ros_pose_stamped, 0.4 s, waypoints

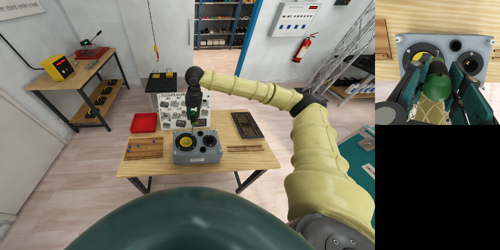R 642 -85 323, 0 0 -100, -30 -96 0, 31. Base. Head -5 48. Camera 129 -8 819, 67 -6 -74, -9 -100 0
pose: {position: {x: 0.6423, y: -0.0850, z: 0.3233}, orientation: {x: 0.989, y: -0.150, z: -0.001, w: 0.001}}
gripper: {position: 0.0306}
base: {forward: 0.0000, left: 0.0000, turn_left: 0.000}
head: {pan: -0.087, tilt: 0.838}

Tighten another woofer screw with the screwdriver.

pose: {position: {x: 0.6419, y: -0.0826, z: 0.3217}, orientation: {x: 0.962, y: 0.271, z: -0.005, w: 0.001}}
gripper: {position: 0.0000}
head: {pan: -0.086, tilt: 0.838}
